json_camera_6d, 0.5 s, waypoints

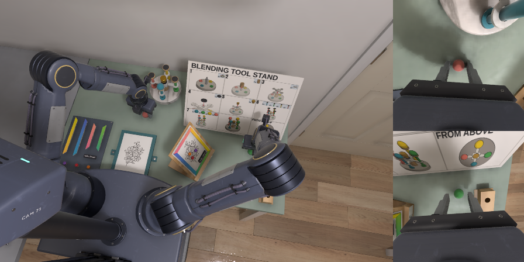R 229 66 1106, 3 20 98, 99 16 -6, 44. L -224 -78 1201, -1 37 93, 92 38 -14, 41. Base. Camera 1105, 0 -37 -93
{"right": {"position": [0.229, 0.066, 1.106], "rotation": [0.165, -0.967, 0.195, 0.986, 0.156, -0.058], "gripper": 0.044}, "left": {"position": [-0.224, -0.078, 1.201], "rotation": [0.403, -0.848, 0.344, 0.915, 0.376, -0.143], "gripper": 0.041}, "base": [0.000, 0.000, 0.000]}

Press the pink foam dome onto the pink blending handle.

{"right": {"position": [0.229, 0.066, 1.107], "rotation": [0.164, -0.967, 0.195, 0.986, 0.156, -0.059], "gripper": 0.045}, "left": {"position": [-0.224, -0.076, 1.205], "rotation": [0.396, -0.853, 0.341, 0.918, 0.368, -0.147], "gripper": 0.033}, "base": [0.000, 0.000, 0.000]}
